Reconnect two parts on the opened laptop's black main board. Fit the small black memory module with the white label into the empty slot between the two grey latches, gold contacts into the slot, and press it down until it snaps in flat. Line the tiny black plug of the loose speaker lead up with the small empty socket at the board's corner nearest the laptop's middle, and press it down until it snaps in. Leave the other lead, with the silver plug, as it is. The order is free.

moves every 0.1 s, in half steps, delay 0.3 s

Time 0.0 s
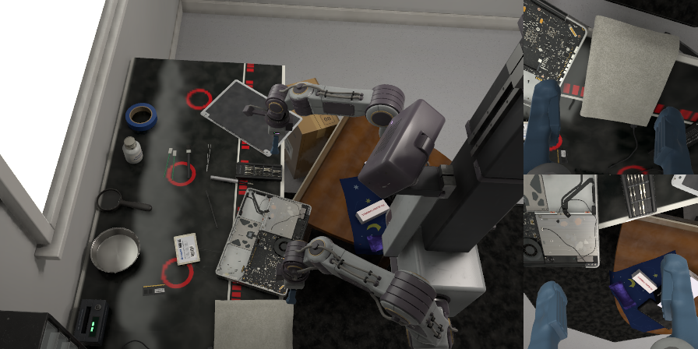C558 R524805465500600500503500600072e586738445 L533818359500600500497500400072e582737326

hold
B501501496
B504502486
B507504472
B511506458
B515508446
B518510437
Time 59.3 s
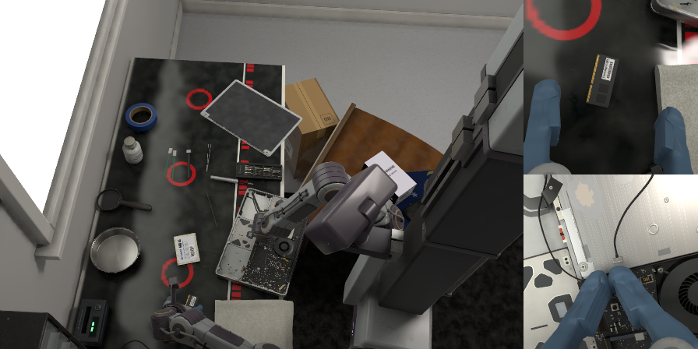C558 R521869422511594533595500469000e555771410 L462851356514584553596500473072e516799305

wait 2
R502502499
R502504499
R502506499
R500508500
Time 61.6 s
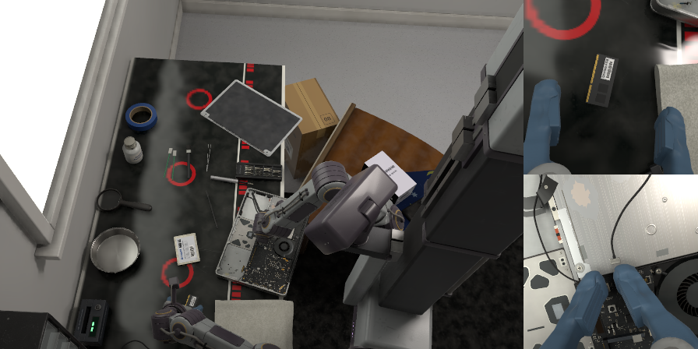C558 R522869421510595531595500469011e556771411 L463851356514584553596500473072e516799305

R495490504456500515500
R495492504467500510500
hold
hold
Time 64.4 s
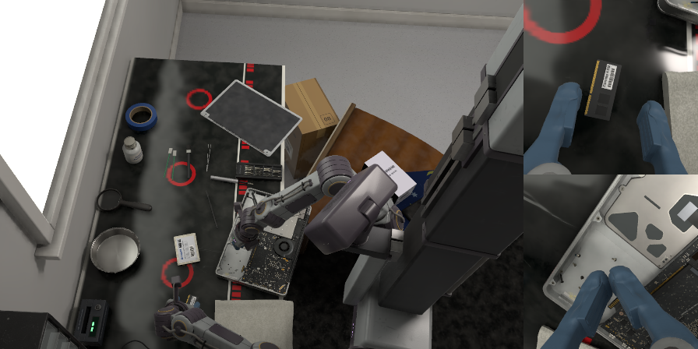C558 R497861404477597502576517562000e558769411 L463858359514584553596500473044e516802306

R457502464510450513500 L500510504
R457502464509450511500 L500510504
R457502464509448511500 L500510504
R457502464509450511500 L501512506
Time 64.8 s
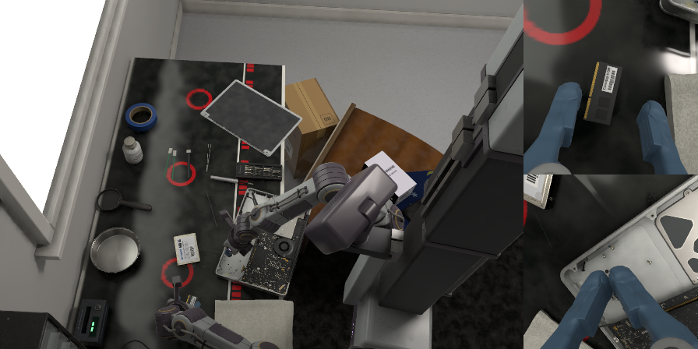C558 R490861398471596500556517581000e555772407 L463860360514584553596500473044e515804307

R459504464508450512500 L501512506
R459502464508450514500 L502512505
R457502464508448514500 L502512504
R457502464508448514500 L502510504
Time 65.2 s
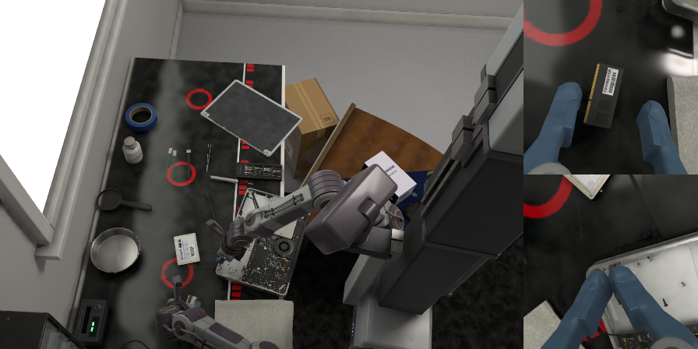C558 R483861393466594496531515594000e552775404 L463861361514584553596500473044e515805308

R459502464509450511500 L500510504
R459502464509450511500 L501510506
R459502464509450511500 L501512506
R458502462508450514500 L501512506
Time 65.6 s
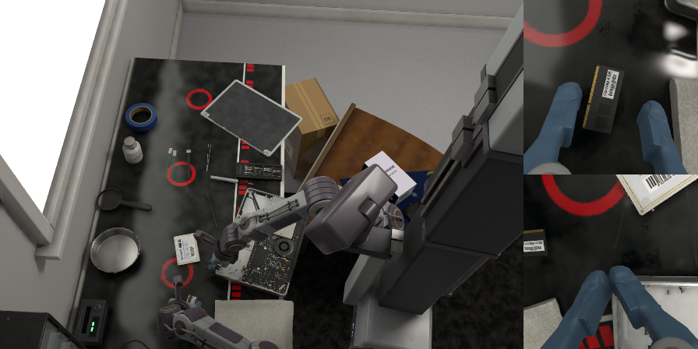C558 R477862387462592490503512599000e549778402 L464863362514584553596500473044e515806308

R459504464508450512500 L500512504
R464510464508452512500 L502512504
R466514465509456509500 L502512505
R473524464506470508500 L502510505
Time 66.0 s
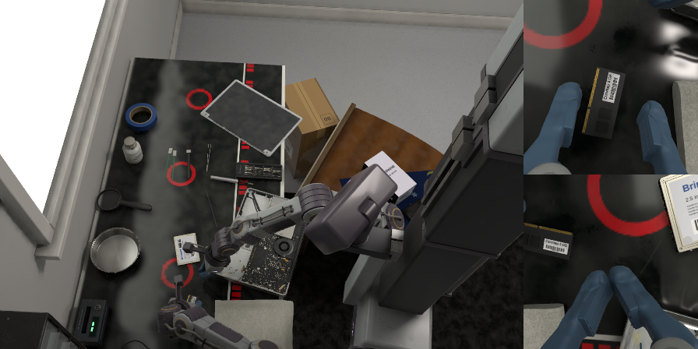C558 R470862382460590484476506597000e546783400 L464865363514584553596500473044e515807309

R479532463e480540496 L501510506
R483542464e480542496 L500510504
R489544466e482542495 L500512504
R493534475
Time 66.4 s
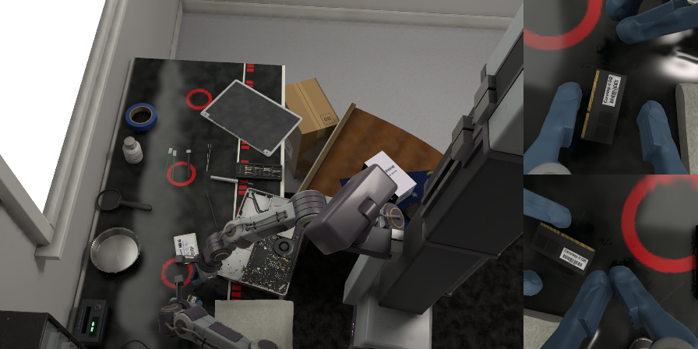C558 R465865376459589479455501589000e543789398 L464866363514584553596500473044e515808309

L501506502
hold
hold
hold
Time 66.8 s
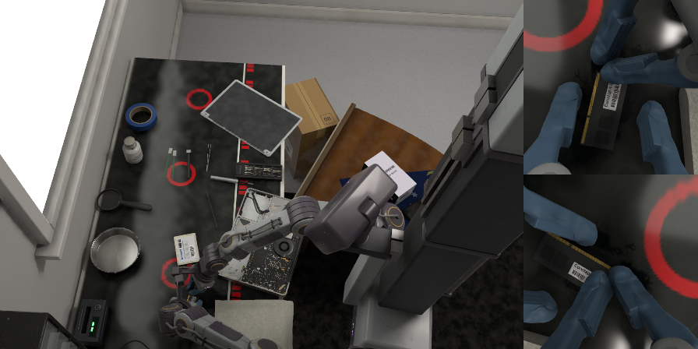C558 R463871371459589479454500589000e540795397 L464868364514584553596500473044e515809310

R500508500500498500500 L500502500
R498514501 L500504500
R498516501 L500508500
R498514501 L500508500
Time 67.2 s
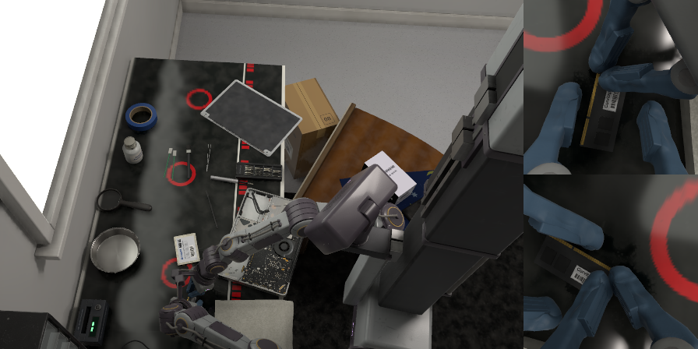C558 R463871371459589479454500589000e540795397 L464868364514584553596500473044e515809310

L500510500
R501508502e497504508 L500510500
L500510500
R502504504 L500510500
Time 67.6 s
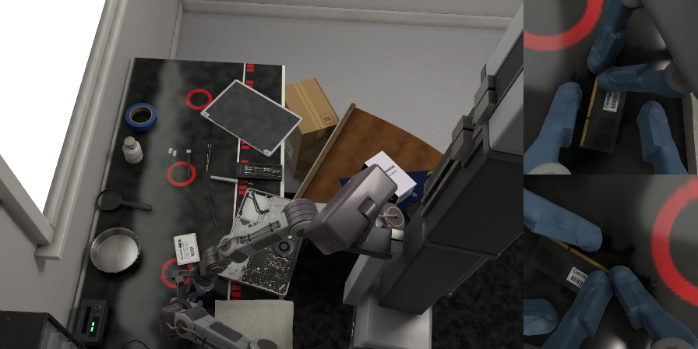C558 R463874371459589478453500588000e540797397 L464869364514584553596500473044e515810310

R502504505 L500510500499500498500
R502504508 L500510500
hold
hold
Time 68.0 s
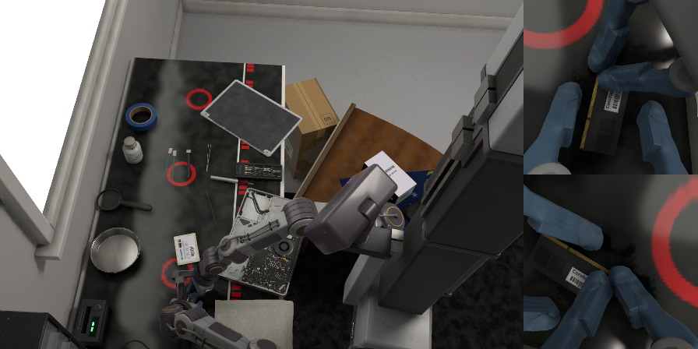C558 R463874371459589478453500588000e539797398 L464871364514584553596500473044e515811310

hold
hold
hold
hold
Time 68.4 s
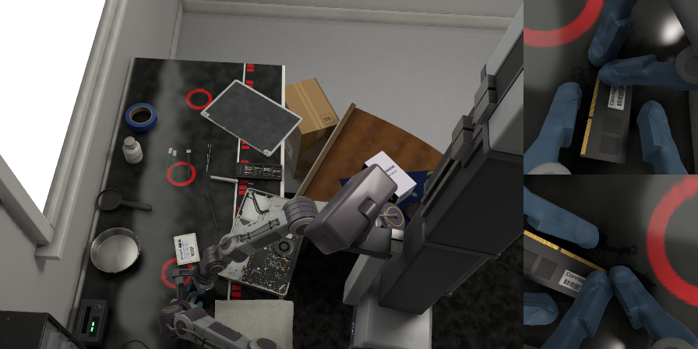C558 R463874372459589478453500589000e539797399 L464872364515584552596499473044e515812311

hold
hold
hold
hold
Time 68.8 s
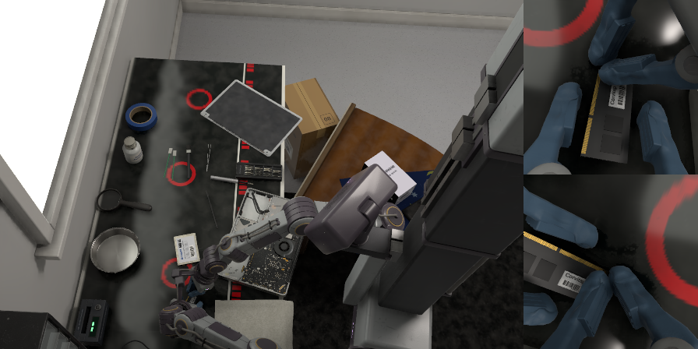C558 R463874372459589478453500589000e539797399 L464872364515584552596499473044e515812311

L501498502
L502496504
L502494505501500502500
L502494505
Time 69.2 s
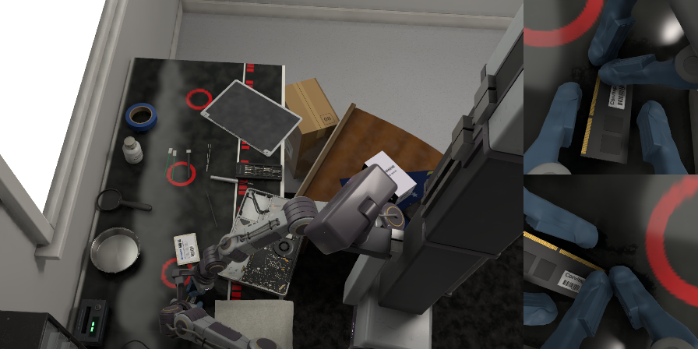C558 R463874372459589478453500589000e539797399 L464872364515584552596499473044e515812311

hold
hold
hold
L500500500500500500482
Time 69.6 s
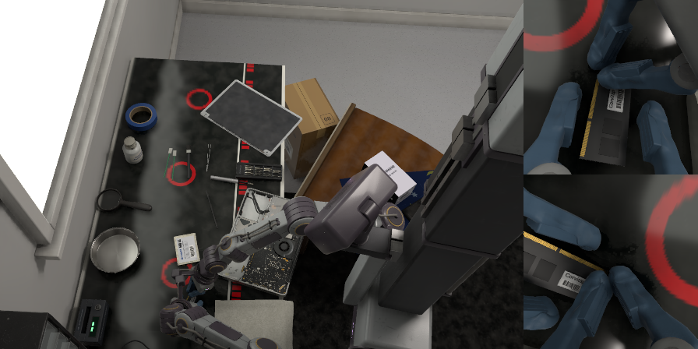C558 R463874372459589478453500589000e539797399 L464871365514584553596500473044e515811311

hold
hold
hold
hold
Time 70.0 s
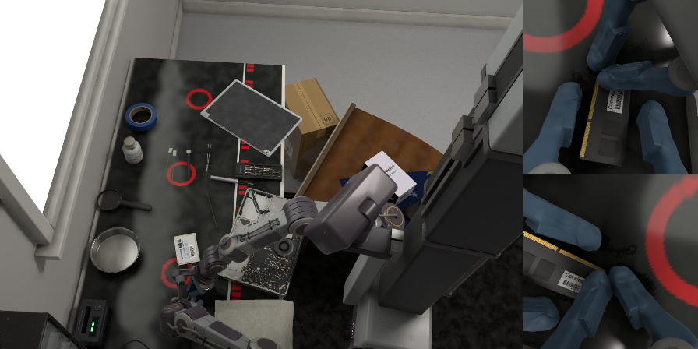C558 R463874372459589478453500589000e539797399 L464871365514584553596500473042e515811311

hold
L503500501500500500494
hold
hold
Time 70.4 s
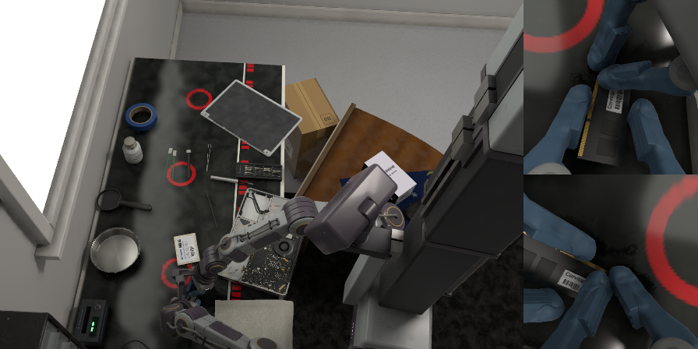C558 R463874372459589478453500589000e539797399 L464871365514584553596500473028e515811311

hold
hold
hold
R502488505 L502496499
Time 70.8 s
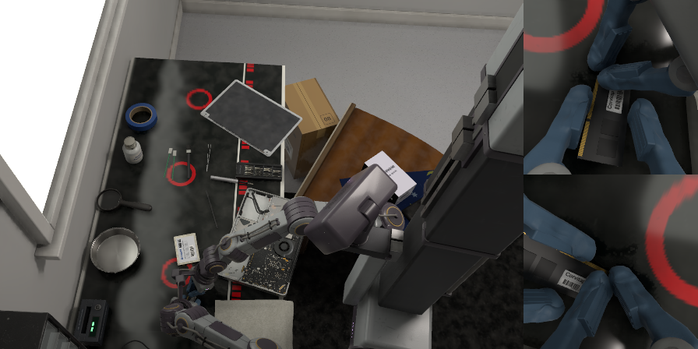C558 R463874372459589478453500589000e539797399 L464871365514584553596500474028e515810311

R504474514 L502488499
R505458526501508497500 L500476500
R509452538501516493500 L498464501
R511448548503528488500 L503454503
R517448556504538485500 L512450508
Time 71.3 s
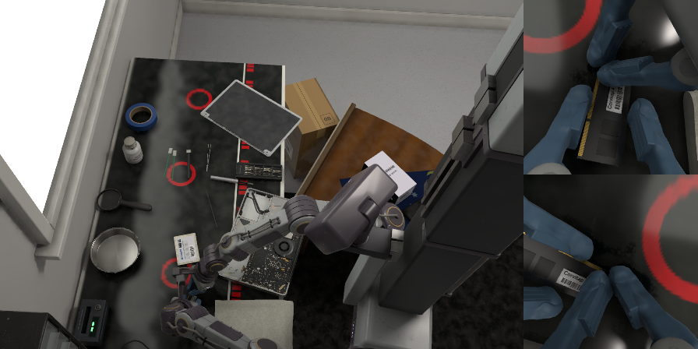C558 R464871374459589479454500589000e540794400 L464869365514584553596500473028e515810310

R518446564505544482500 L525454515504502498500
R522446567504548480530 L538460526507502497500
R528450571504550480500 L554470537513502494500
R537458571503550479500 L568480548517502494500
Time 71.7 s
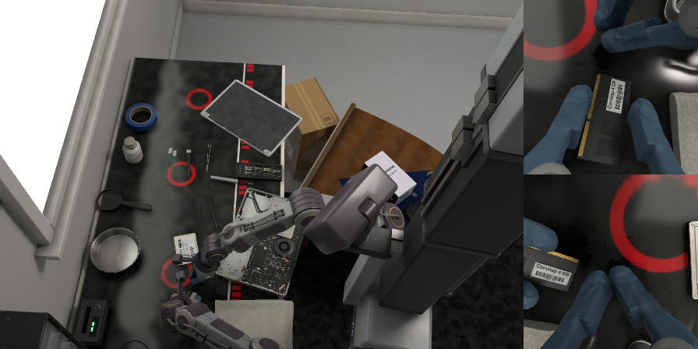C558 R465864380462591485467501594000e542789401 L465863366514584553596501474028e515806310

R551470573502550479500 L580488556519504494500
R563480575497550479500 L589492560521504493500
R574490576495550480500 L593494565521504493500
R581496577494550481500 L596496566521504493500
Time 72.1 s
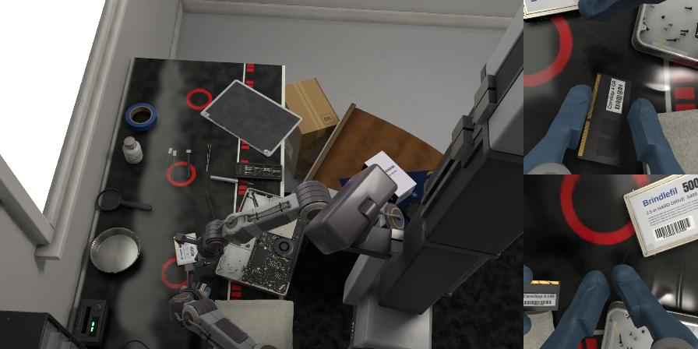C558 R471856392470595497496502600012e546782404 L475859372517579559596500473028e516801303

R586502577494550481500 L596498566521502493500
R589504578492550482500 L595498564521502493500
R589504578492550482500 L592498561523502492500
R589502578492550482500 L588500559521502493500
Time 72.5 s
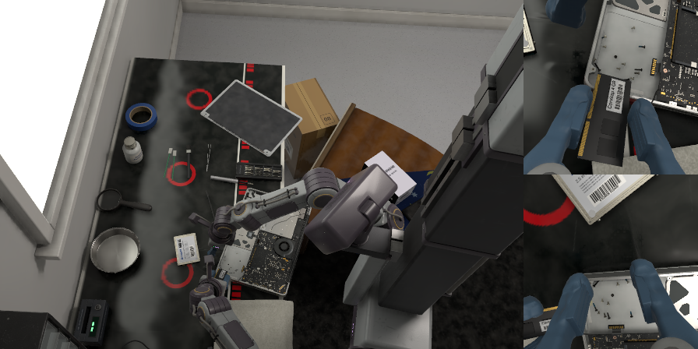C558 R481855403478597501519504598030e550777409 L487858381520573565596500471028e515802299

R590502576493550479500 L580504554519502494500
R590504576493550479500 L573508550514502496500
R590504576491550480500 L563514542
R590504576492550482500 L554518537
